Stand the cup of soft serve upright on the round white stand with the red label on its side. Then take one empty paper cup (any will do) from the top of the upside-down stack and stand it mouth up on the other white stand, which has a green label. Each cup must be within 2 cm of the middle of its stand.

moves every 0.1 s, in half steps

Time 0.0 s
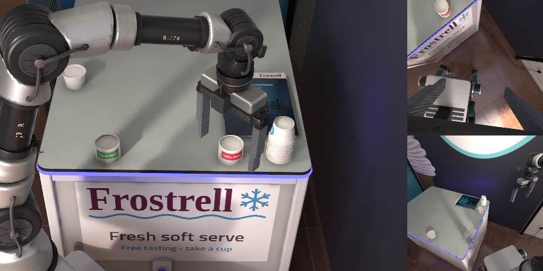C543 R523734487500600500572500430128e441650456

R500500500500500500468
R490502512
R477506531501498498500
R456514560503496497500
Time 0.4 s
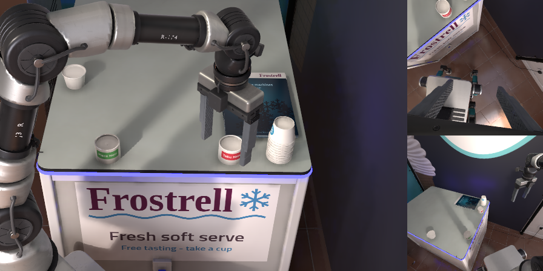C543 R521734490500600500572500431096e441649456

R439520585505494495500
R426526602505492495500
R419528610508490494500
R416530614508488494500
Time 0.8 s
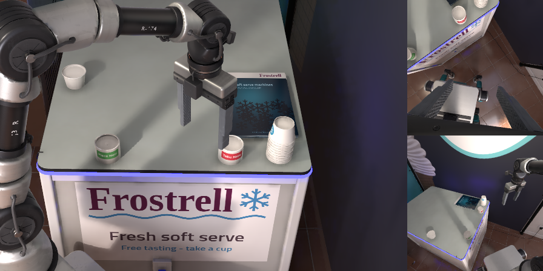C543 R509739506504600503575500434096e436648457

R414532613510486493500
R414534613512484493500
R414536613513484491500
R414536613515482492500
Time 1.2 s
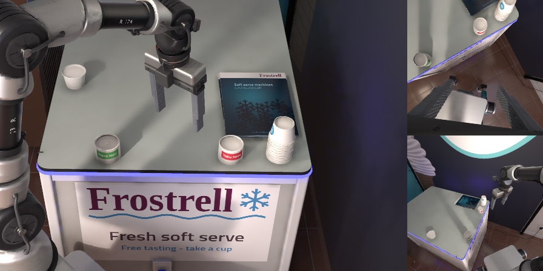C543 R496744524508599510581500441096e431648457

R414538613515482492500
R414538613515480492500
R414540613517480490500
R413540613517480490500
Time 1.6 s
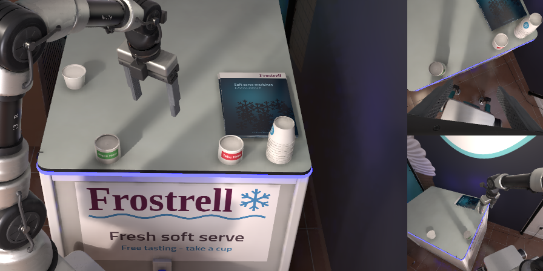C543 R482751543511598519587499450096e430648460

R413542613519478491500
R414542613519478493500
R414544613521478493500
R414544613521478493500
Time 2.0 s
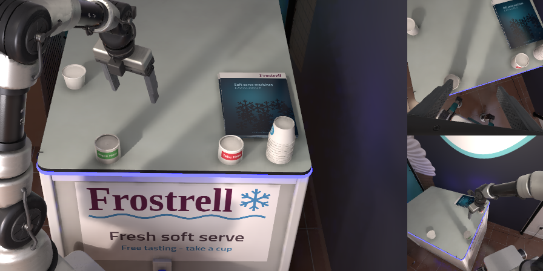C543 R470757559513595529591500459096e431649466

R414546613521478493500
R413546613521478493500
R413548613520478495500
R415548611520480495500
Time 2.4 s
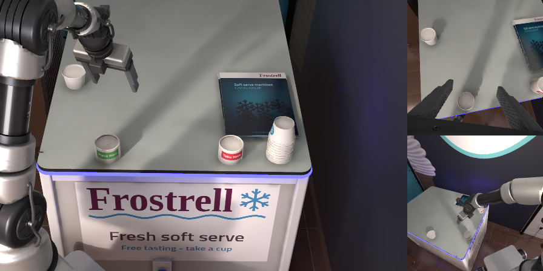C543 R454765580512590541596500472096e433652476

R417550612520480495500
R417550612520480495500
R417552612519480497500
R419554612519480497500
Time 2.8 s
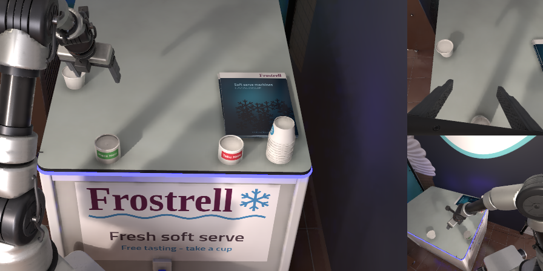C543 R440774598509585552599500483096e431658490

R421556611518482497500
R421558611517482499500
R423560611517484499500
R428562611515486498500
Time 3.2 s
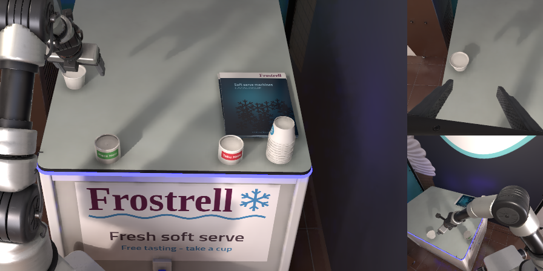C543 R428783617504580560600500493096e426668505

R430566609515486498500
R436568609513488499500
R445574607513490499500
R459570596508492500500
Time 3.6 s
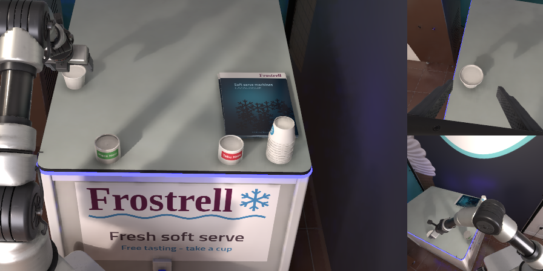C543 R417795634500576565600500500096e420682519

R472564579506494500500
R485544554506496500500
R498526531504498499500
hold
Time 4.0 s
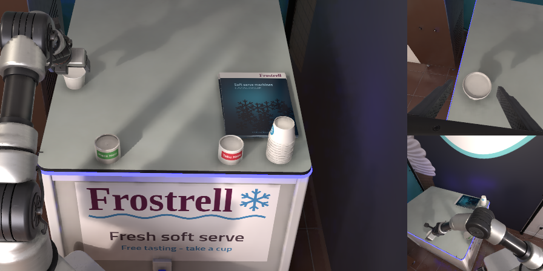C543 R414802643498574567600500502096e419694526

hold
hold
hold
hold
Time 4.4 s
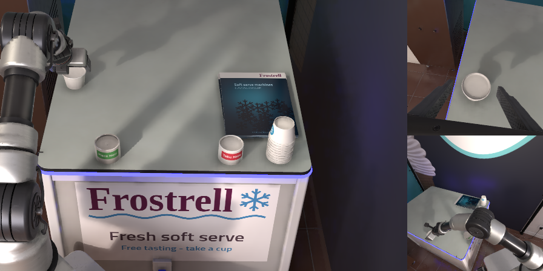C543 R414802643498574567600500502096e419695526

R500502500
R501512511
R500526521
R500544535
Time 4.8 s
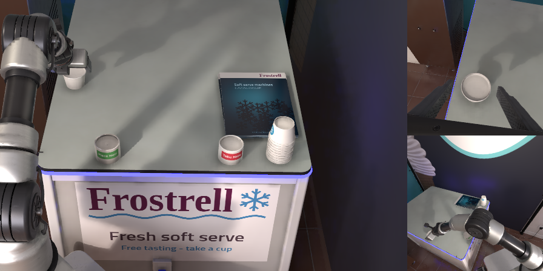C543 R414804644498574567600500502096e419697527

R502552546
R502554546
R501548542
R500538531
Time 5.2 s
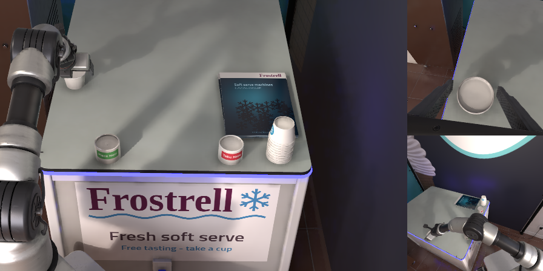C543 R414813652498575567600500502096e421708532

R499528525
hold
R500508508
hold
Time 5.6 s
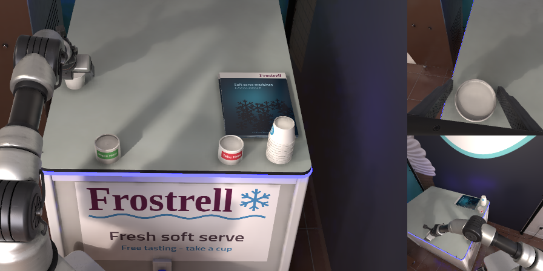C543 R414816655498574567600500502096e421714534

R500500500500500500468
hold
hold
R500500500
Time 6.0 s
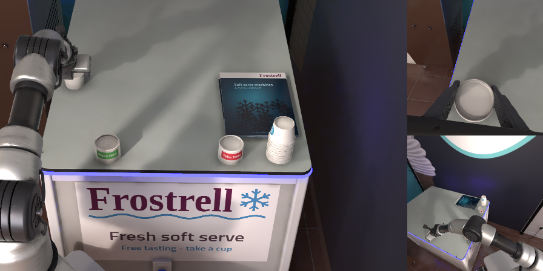C543 R414815655498574567600500502067e421714534

hold
hold
R502480499
R507460496
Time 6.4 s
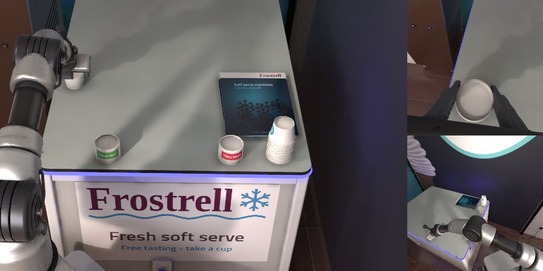C543 R414815655498574567600500502065e421714534

R527432485
R553422467
R580428450500502500500
R599440436500504500500
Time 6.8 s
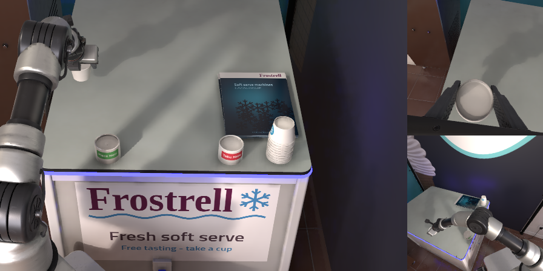C543 R421804650499574567600500502065e426702530

R611456429500508500500
R618468425500512500500
R621476424498516499500
R623482422498520501500
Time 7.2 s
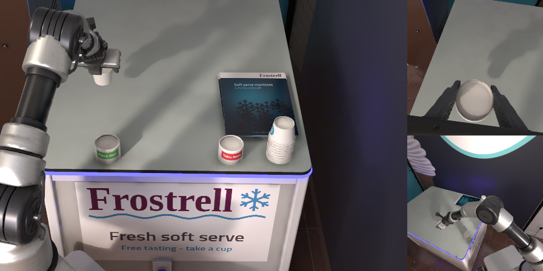C543 R442797637504574567600500495065e435690522

R625486423498524501500
R628488421500526500500
R626492421500528500500
R628494421500530500500
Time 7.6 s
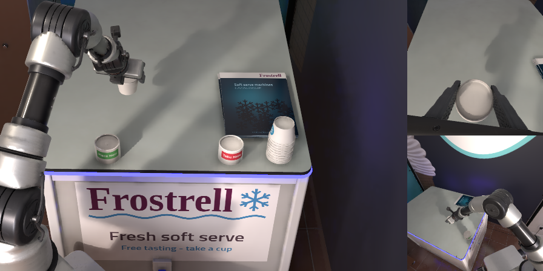C543 R460796626512574566598500483065e439682516

R628494421500530500500
R628496421498532499500
R628496420498532499500
R628498420498532499500
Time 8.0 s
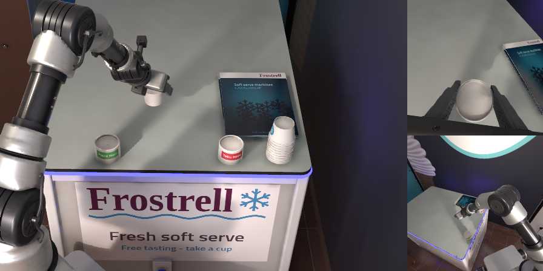C543 R483795611524574562593500464065e442678512

R626500419500532500500
R626500419500532500500
R626500419500530500500
R626500419500528500500
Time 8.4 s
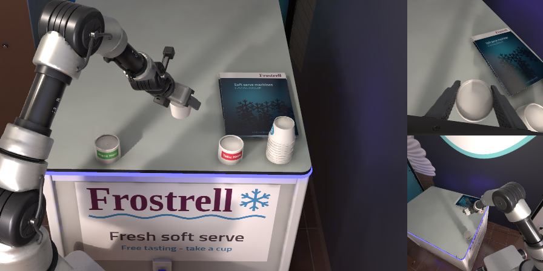C543 R504795598535574557585501448065e446677508

R626504419498526499500
R624504420499524498500
R619506423499522498500
R614506426501518498500
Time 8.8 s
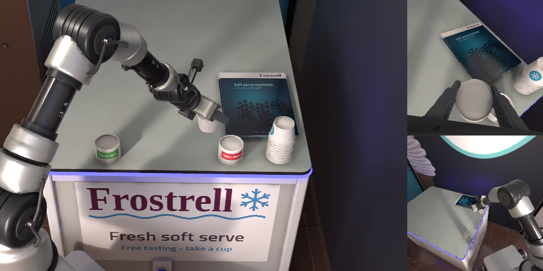C543 R522796586541574552578500438065e454677505

R596506438500514500500
R574506452
R543504473500504500500
hold
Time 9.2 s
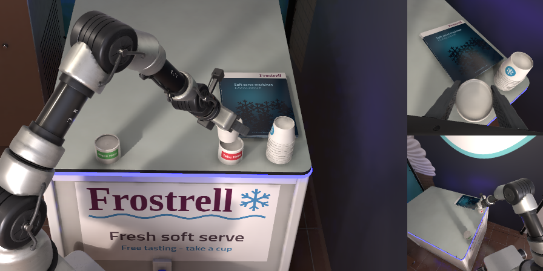C543 R535797577545574550575500433065e462678500

hold
hold
hold
R507510498
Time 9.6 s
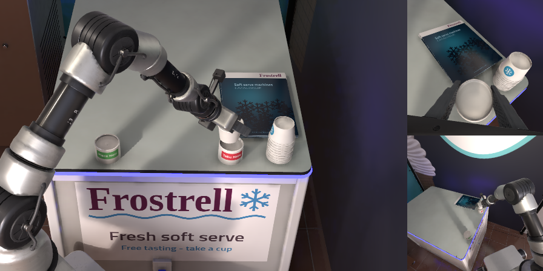C543 R536797577545574550574500433065e462678500

R513522497e510516509
R513530497e511522513
R508532500e508522517
R500528500e504518516
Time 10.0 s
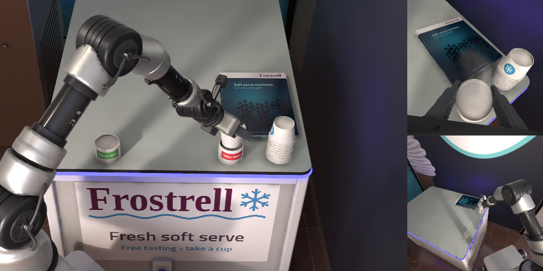C543 R538801577545574550574500433065e464681502

R500524500500500500531e503516513
Re502510509
R501508498
hold
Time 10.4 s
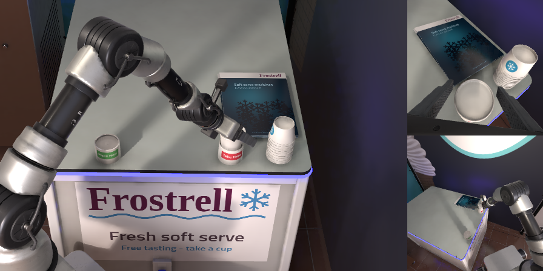C543 R538804577545574550574500433096e464683503

hold
hold
R491484489
R484464477502500499500
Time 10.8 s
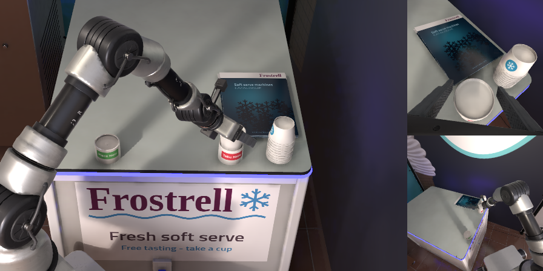C543 R537803576545574550574500433096e464683503

R482436462510494493500
R490422454518486486500
R512428451526480480500
R531444457532478476500
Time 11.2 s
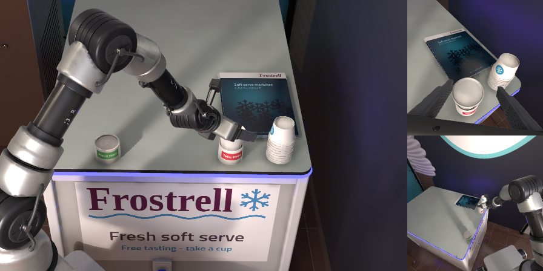C543 R537791568546565560579500439096e462674495

R543464464534476474500e551514465
R548478470536476477500
R549486474537476477500
R550490479539476480500
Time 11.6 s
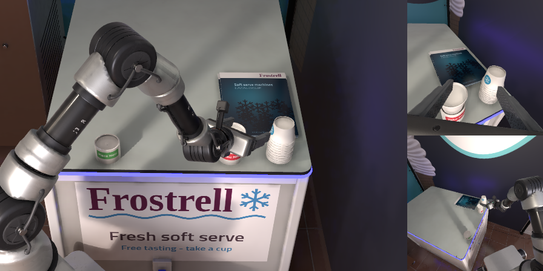C543 R544787564545545577587500450096e472678490

R549494480541476480500
R550498479540476482486
R550502479540476482500
R552506479542476483500
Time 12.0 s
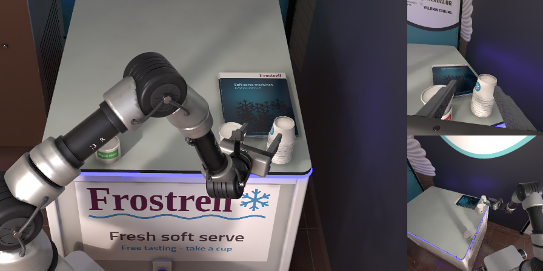C543 R552787560537522590593500462082e486691485

R553514480542476485500
R555524480541476487500
R547534486534480491500
R538540492527486493500
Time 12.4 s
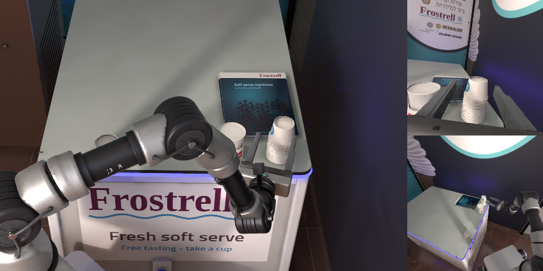C543 R561791558525500597597500475082e499712480

R521532498516492496500
hold
hold
hold
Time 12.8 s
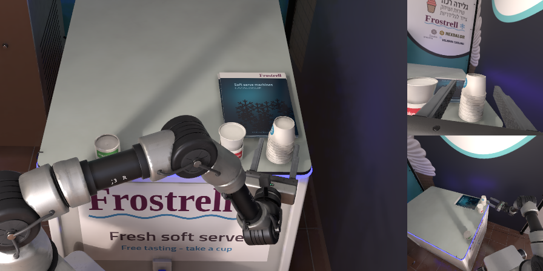C543 R563794558523494597597500477082e502723478

hold
R507502521500500500500
R512504545500500500497
R520506578500500500496
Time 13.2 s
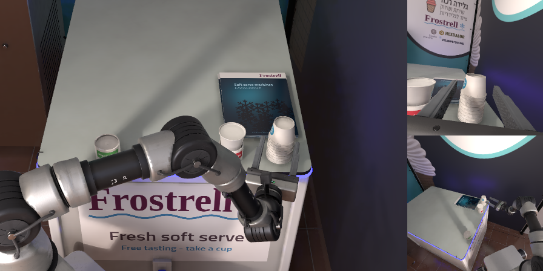C543 R564795562523494597597500477078e502724479

R525508598500500500497
R524508600
R520506591500500500497
R516504569
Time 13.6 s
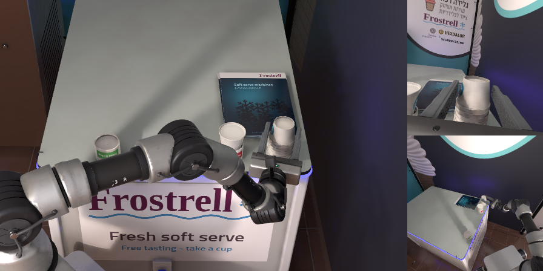C543 R568796577522494597598500478073e500732485

R511502549500502500497
R506502529
R504500516500502500497
hold
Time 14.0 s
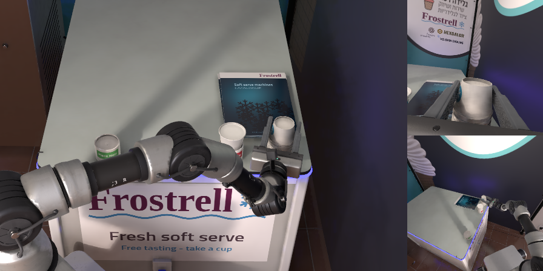C543 R569796582523494597597500477067e499735487

R501500502500500500497
hold
hold
R500500500500500500497
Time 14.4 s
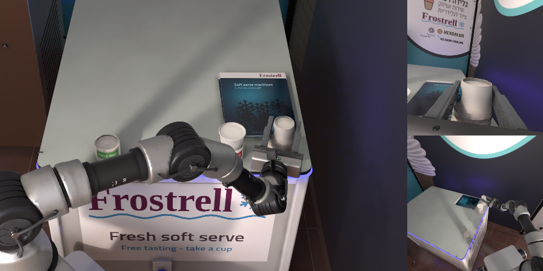C543 R569796582523494597597500477064e499735487

hold
hold
R500494500
R500488500
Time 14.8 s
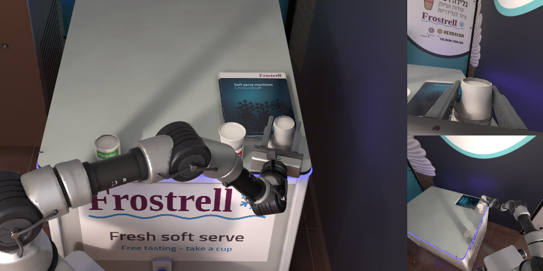C543 R569796582523494597597500477064e499735487

R500478500
R500470500
R500454500
R500444500500500500497
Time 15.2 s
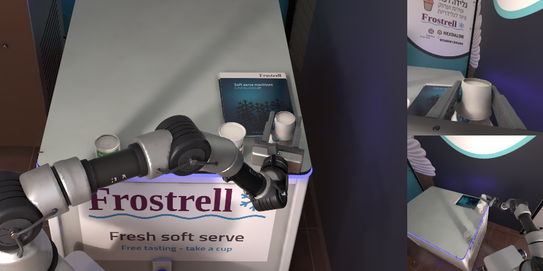C543 R569790582523494597597500477062e499731487

R500438500
R500444500
R500462500
R500478500500500500497
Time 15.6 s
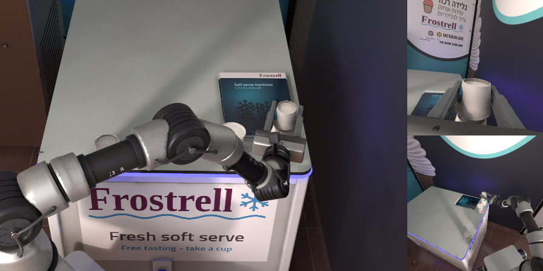C543 R569782582523494597597500477059e498723487

R500494500500500500496
R500498500500500500508
R500500500500500500508
hold
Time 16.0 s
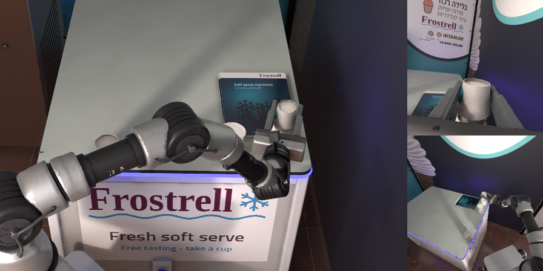C543 R569781582523494597597500477057e498722487

hold
hold
R476492495501498504508
R451484488503498513500
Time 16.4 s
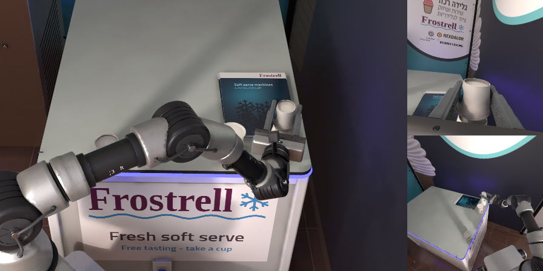C543 R568781582523494597597501477057e498721487

R415478478508496540500
R392478470512492568500
R384484468516490592500
R389490467519488605508
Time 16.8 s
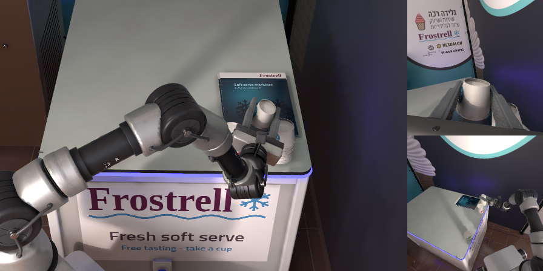C543 R551778577522496597590538481056e496708484

R398494472519488609500
R406498472519488611500e500460465
R411500475518488613500
R416504474516490613500
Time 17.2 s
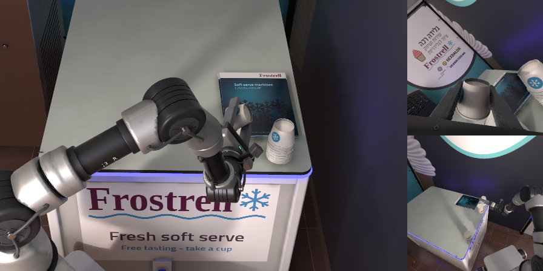C543 R536777573519498598551586492055e495700478

R420506476516492613500
R422508476514492612500
R422510476514492612500
R423510477513492611500
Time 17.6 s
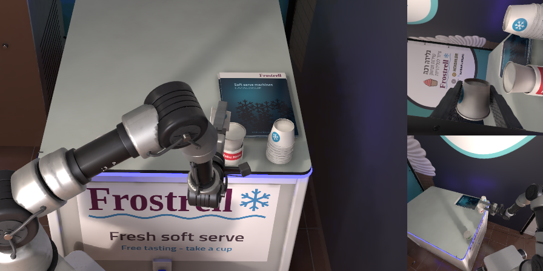C543 R523779569516500599490599501055e496697471

R422514476513494611500
R422516476510494613500
R418520475510496613500e511508468
R415522476510496613500
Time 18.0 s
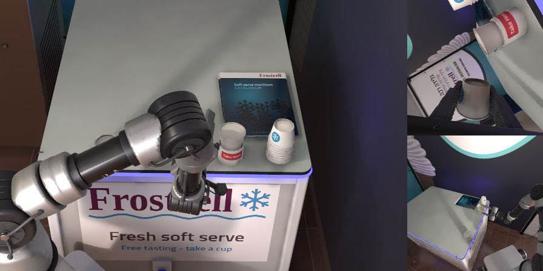C543 R512781566513502599439579506055e498697465

R407530476508498612500
R403538475506498612500
R392550478506498604500
R385562480504498590500
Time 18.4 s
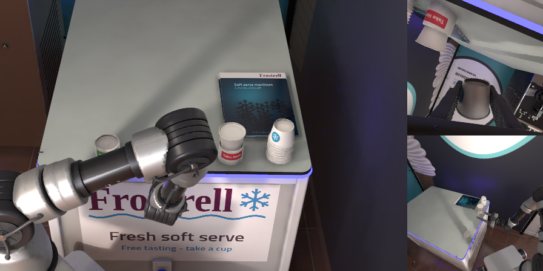C543 R496787562510505599404527508055e501702460

R396566487501498563500
R417558493
R449540498
R475520499499498502500
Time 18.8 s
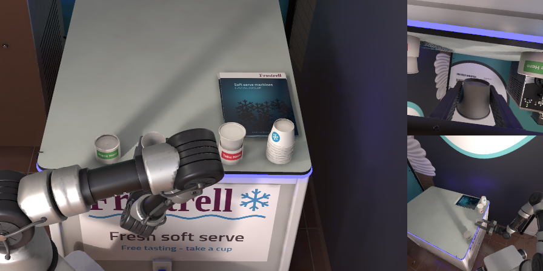C543 R481797560508506600400500508055e505714460

R492508500500498500500
hold
hold
hold
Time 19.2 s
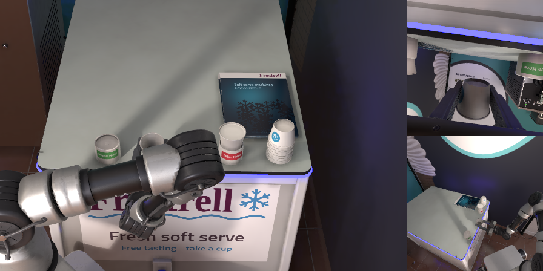C543 R480797560507506600400500507055e506716461

R480498511500498500500e497498518
R456498523500494500500e495502532
R420496540500486500500e490508551
R396496552500480500500
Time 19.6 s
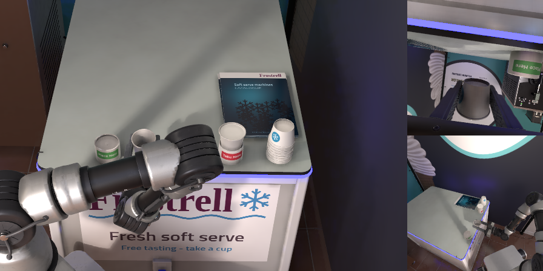C543 R473797564502506600400500502055e505716465

R381496560500476500500
R376496563500476500500
R389500556500482500500e480520571
R408506547e482524565
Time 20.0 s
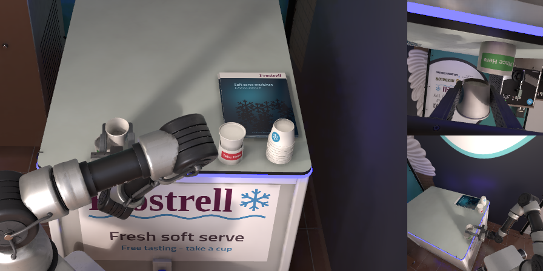C543 R454797574490506599400500490055e502719476

R438516530
R466524518
R486530506
R495528503
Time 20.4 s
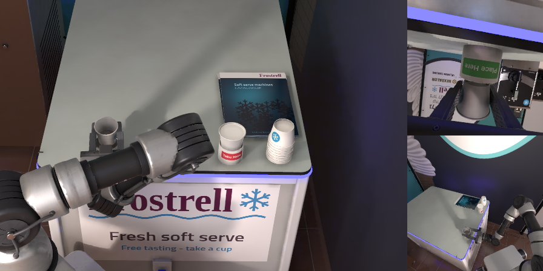C543 R448800577490506599401500490055e501724483

R498526501
R500522500500500500536
R500516500
hold
